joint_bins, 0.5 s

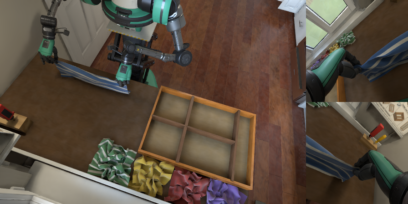R joints -34 53 27 138 43 -65 26, 367 -337 880, 0 0 -100, 100 1 0, 0, tips 15 37 124, 21 48 125, 4 46 124, -12 47 122, -28 88 110. L joints 18 32 -46 136 2 -97 55, 367 79 867, 0 0 -100, -100 -1 0, 0, tips 15 -36 125, 22 -50 125, 7 -48 126, -10 -43 56, -22 -42 51. Torso joints 266. Base. Camera 901 366 1764, -47 -8 -88, -30 95 7

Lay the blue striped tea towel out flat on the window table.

181 146 63 86 114 148 141 0 128 128 128 128 128 128 128 128 128 128 128 128 128 128 128 134 122 130 88 130 160 122 0 128 128 128 128 128 128 128 128 128 128 128 128 128 128 128 128 128 128 128
